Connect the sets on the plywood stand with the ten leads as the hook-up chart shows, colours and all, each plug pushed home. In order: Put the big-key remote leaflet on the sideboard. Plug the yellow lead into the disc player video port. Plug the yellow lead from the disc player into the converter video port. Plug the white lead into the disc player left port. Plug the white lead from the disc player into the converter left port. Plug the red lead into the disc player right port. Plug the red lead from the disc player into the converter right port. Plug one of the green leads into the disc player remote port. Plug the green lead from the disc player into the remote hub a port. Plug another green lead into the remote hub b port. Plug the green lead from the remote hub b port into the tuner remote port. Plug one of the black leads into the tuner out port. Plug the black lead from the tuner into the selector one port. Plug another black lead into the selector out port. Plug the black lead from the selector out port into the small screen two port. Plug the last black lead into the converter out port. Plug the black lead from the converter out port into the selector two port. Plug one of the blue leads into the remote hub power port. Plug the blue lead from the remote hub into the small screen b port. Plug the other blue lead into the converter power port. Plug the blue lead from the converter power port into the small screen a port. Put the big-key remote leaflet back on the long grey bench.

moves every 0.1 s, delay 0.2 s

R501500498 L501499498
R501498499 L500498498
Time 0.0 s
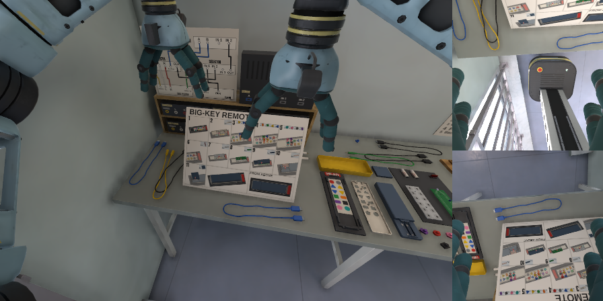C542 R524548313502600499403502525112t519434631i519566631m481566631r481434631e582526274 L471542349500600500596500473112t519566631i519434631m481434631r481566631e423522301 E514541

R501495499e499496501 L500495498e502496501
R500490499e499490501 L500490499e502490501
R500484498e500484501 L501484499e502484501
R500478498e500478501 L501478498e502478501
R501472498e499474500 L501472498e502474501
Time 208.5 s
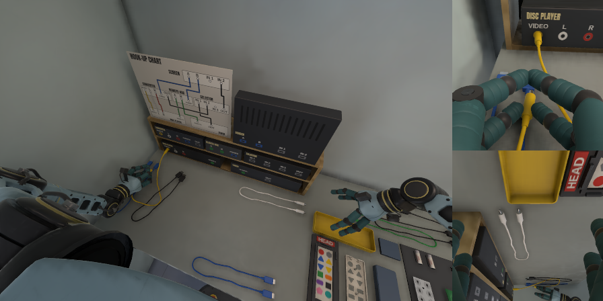C549 R592651311454587519463501407112t519434631i519566631m481566631r481434631e616575230 L413669365529531590595502469000t519506630i519495630m481489631r481511630e394580289 E526549

hold
hold
hold
hold
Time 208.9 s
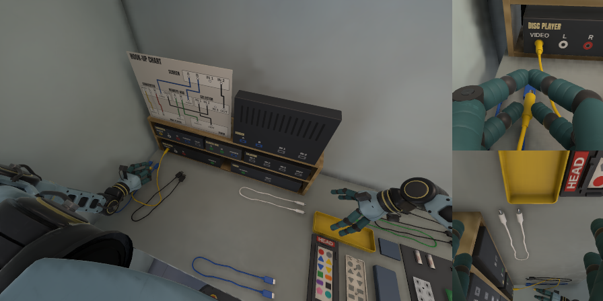C549 R592651311454587519463501407112t519434631i519566631m481566631r481434631e616575230 L413666366527531591596503471000t519506630i519495630m481489631r481511630e393577289 E526549

L502493501
L503486504501499500500
L504478509502498499500
L506472514503498499500
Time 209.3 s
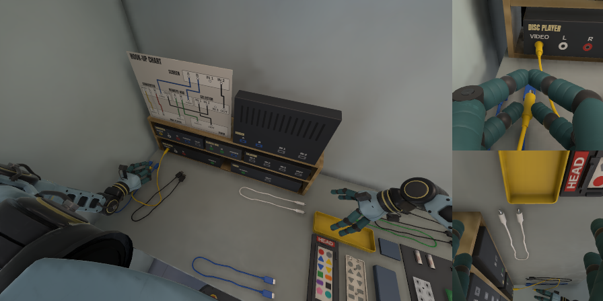C549 R592651311454587519463501407112t519434631i519566631m481566631r481434631e616575230 L413665366527531591596502471000t519506630i519495630m481489631r481511630e393576289 E526549

L508469518503497499500
L510469520503497499500
L511471522503497499500
L511473524504498498500
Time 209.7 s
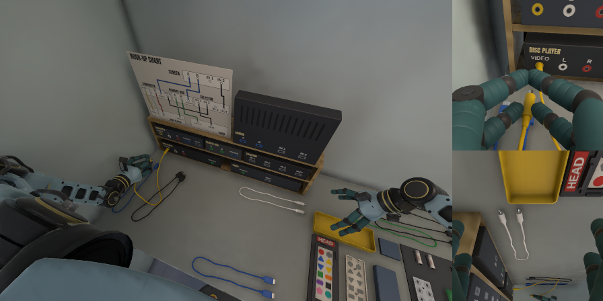C549 R592651311454587519463501407112t519434631i519566631m481566631r481434631e616575230 L415657371525528593596503473000t519506630i519495630m481489631r481511630e391571290 E526549

L511475526504498498500
L511477527503498498500
L511480528502498499500
L512483528
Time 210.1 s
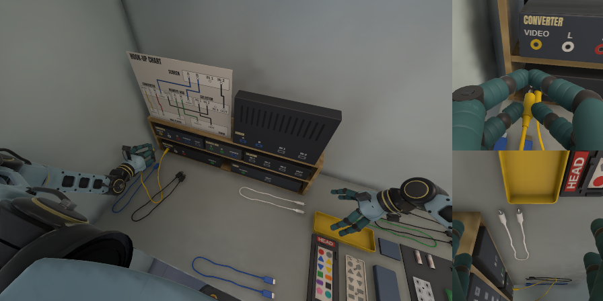C549 R592651311454587519463501407112t519434631i519566631m481566631r481434631e616575230 L418649379523524594597502476000t519506630i519495630m481489631r481511630e391568291 E526549

L511486525501499500500
L509489520
L506493512
hold
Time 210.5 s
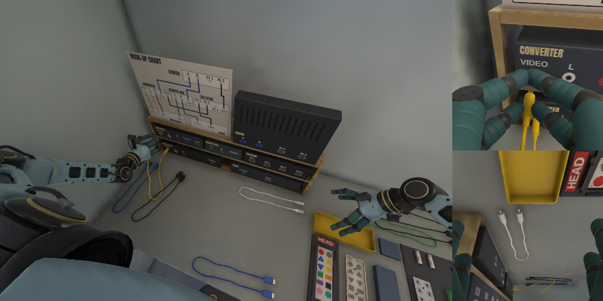C549 R592651311454587519463501407112t519434631i519566631m481566631r481434631e616575230 L422644388521523595598501478000t519506630i519495630m481489630r481511630e392569292 E526549

hold
hold
hold
hold
L500498500
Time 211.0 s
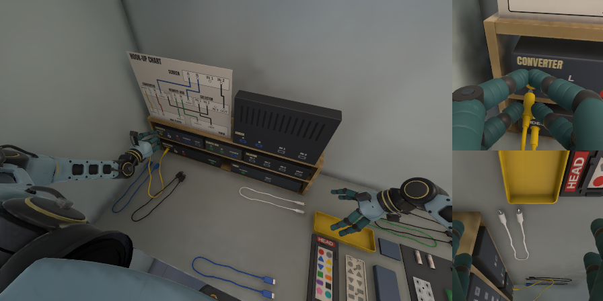C549 R592651311454587519463501407112t519434631i519566631m481566631r481434631e616575230 L423643391521523595598501478000t519506630i519495630m481489630r481511630e393570293 E526549

L501498500500501500500
L501497501499501500500
L501497502499502501500
L501497503499502501500
L501498503499502501500
L501498502499502500500
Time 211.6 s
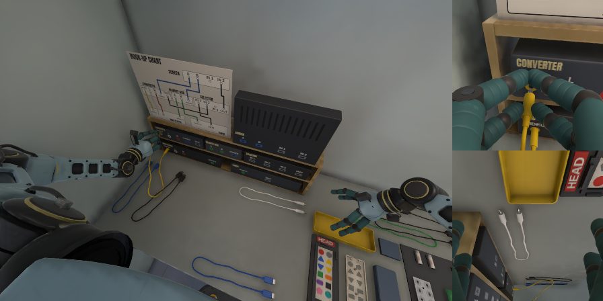C549 R592651311454587519463501407112t519434631i519566631m481566631r481434631e616575230 L423642391522523595597501477000t519506630i519495630m481489630r481511630e393570293 E526549

L500498501
L500498500499501500500
hold
hold
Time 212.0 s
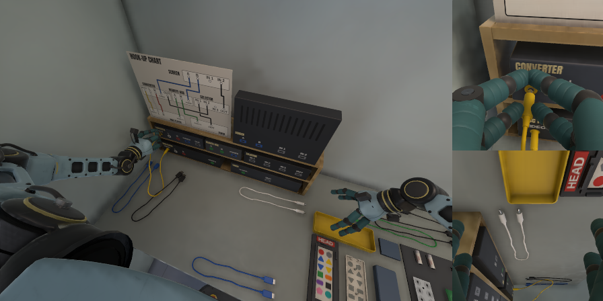C549 R592651311454587519463501407112t519434631i519566631m481566631r481434631e616575230 L423642392524525594597502475000t519506630i519495630m481489630r481511630e393569293 E526549

hold
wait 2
L501499499
L502499500
hold
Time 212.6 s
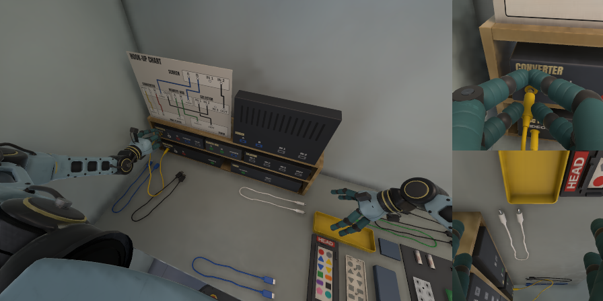C549 R592651311454587519463501407112t519434631i519566631m481566631r481434631e616575230 L423642393524525594597502475000t519506630i519495630m481489630r481511630e393569293 E526549

L502499501
L502499501
L502499501
L502499501
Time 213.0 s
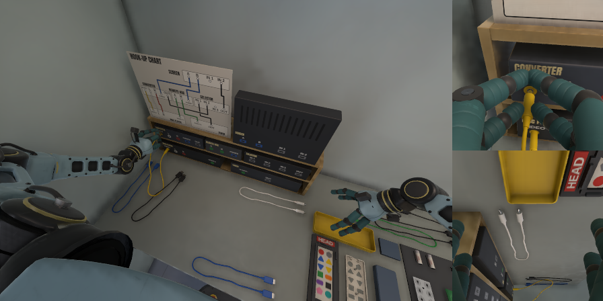C549 R592651311454587519463501407112t519434631i519566631m481566631r481434631e616575230 L424642393524525594597502475000t519506630i519495630m481489630r481511630e393569293 E526549

L500499499
hold
hold
hold
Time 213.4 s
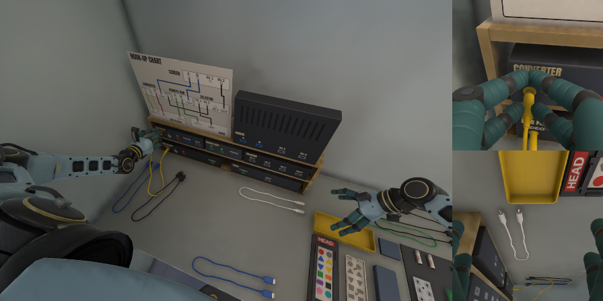C549 R592651311454587519463501407112t519434631i519566631m481566631r481434631e616575231 L424642393524525594597502475000t519506630i519495630m481489630r481511630e393570294 E526549

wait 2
L500499499500502500500
L500499499500504500500t500486492i500522486m500523487r500476487
L499499499t500478486i500532475m500534477r500465476
Lt500478486i500533475m500534476
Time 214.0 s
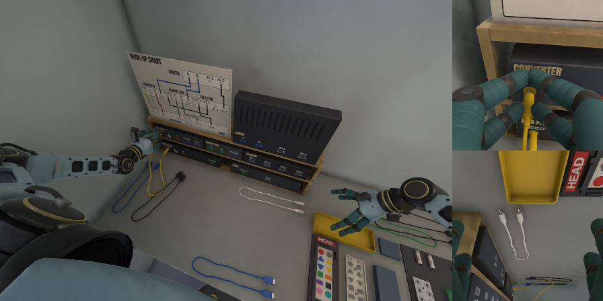C549 R592651311454587519463501407112t519434631i519566631m481566631r481434631e616575230 L424642393525525593596501474000t519506630i519495630m481490630r481511630e393570293 E526549

Li500533474r500465475
hold
Lt500478486m500528479r500471478
hold
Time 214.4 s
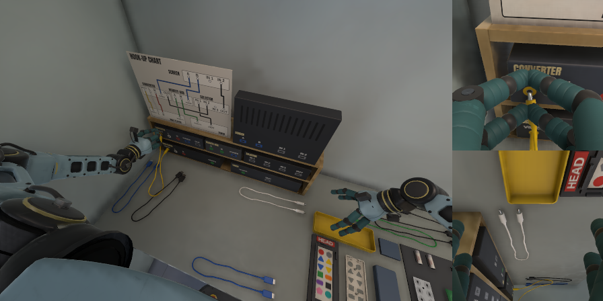C549 R592651311454587519463501407112t519434631i519566631m481566631r481434631e616575230 L423642393528525593596502471000t519505629i519496630m481495628r481505628e393569293 E526549

Lt500499502i500500501m500498503r500501503
hold
Li500501501
Lm500503501r500497501
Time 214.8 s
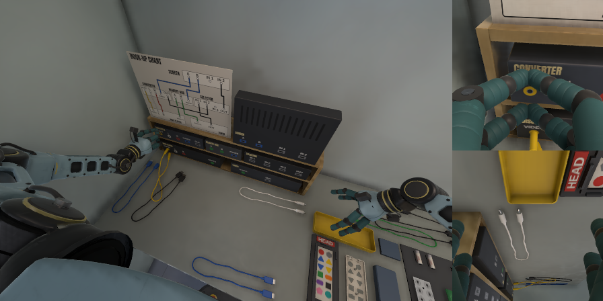C549 R592651311454587519463501407112t519434631i519566631m481566631r481434631e616575230 L423642393528525593596502471000t519506631i519494631m481494629r481506630e393569293 E526549

L501499500t500489494i500516492m500513493r500486493
L501499501t500480488i500530481m500527483r500472482
L501499502t500474483i500538471m500535473r500465472
L501499503t500475483i500538470m500535473r500465472
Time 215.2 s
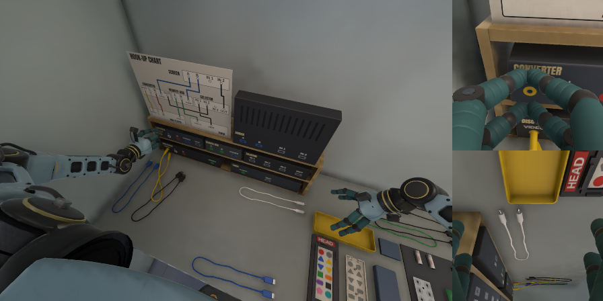C549 R592651311454587519463501407112t519434631i519566631m481566631r481434631e616575230 L424642393528525593596501471000t519504631i519494631m481495630r481505631e393570294 E526549

L502500503
L502500502
L502499502
L503499502
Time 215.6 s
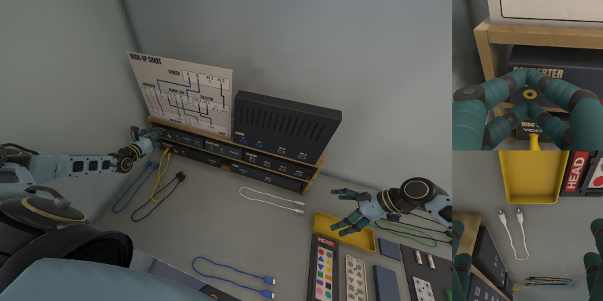C549 R592651311454587519463501407112t519434631i519566631m481566631r481434631e616575230 L424642394528525593596501471000t519503630i519494631m481495630r481504630e394570294 E526549

L503498502
L502498502
hold
hold
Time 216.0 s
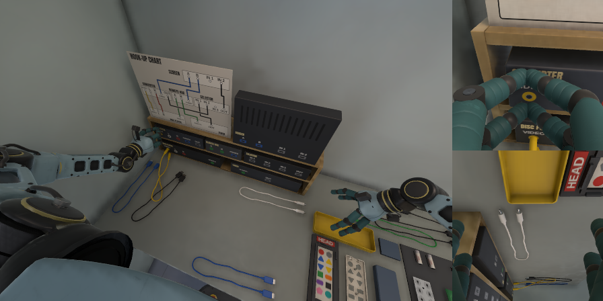C549 R592651311454587519463501407112t519434631i519566631m481566631r481434631e616575230 L424642395527525593596501471000t519503630i519494631m481495630r481504630e394571294 E526549

hold
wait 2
L501500493500498501500t500478486i500535474m500531477r500468476
L502502485499495501500t500489493i500520487m500518489r500482488
L503506472497490501500t500504499i500501497m500500498r500501498
